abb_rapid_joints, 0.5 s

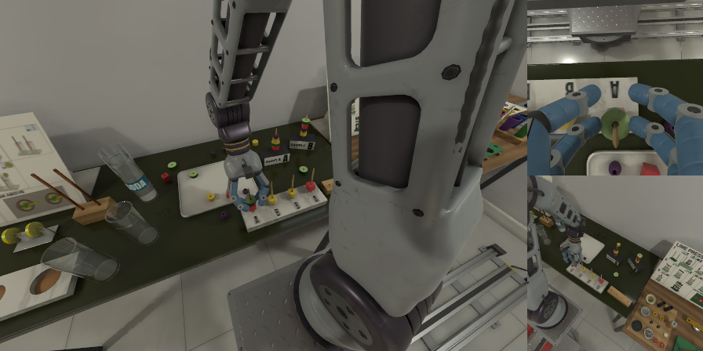R joints -15 16 132 5 56 -78, 576 93 100, -40 -3 -91, 0 100 -4, 25, tips 18 -21 147, 18 21 147, -18 21 147, -18 -22 147. Torso joints 350. Base. Head -21 48. Camera 305 162 519, 62 -24 -75, -36 -93 0
MoveAbsJ [-15.2,15.9,132.0,5.0,55.8,-78.2], vmax, fine, tool0;
g_MoveTo 25.3;
Set_thumb [18.4,-20.6,146.8];
Set_index [18.4,20.7,146.6];
Set_middle [-18.4,21.2,146.7];
Set_ring [-18.4,-21.7,147.0];
Set_torso [349.9];
Set_base [0.0,0.0,0.0];
Set_head [-21.2,48.4];

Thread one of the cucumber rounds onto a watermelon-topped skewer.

MoveAbsJ [-15.3,17.1,132.8,4.9,53.4,-78.1], vmax, fine, tool0;
g_MoveTo 25.1;
Set_thumb [18.4,-20.0,147.2];
Set_index [18.4,20.8,147.2];
Set_middle [-18.4,10.2,143.7];
Set_ring [-18.4,-9.7,143.0];
Set_base [0.1,0.0,0.0];
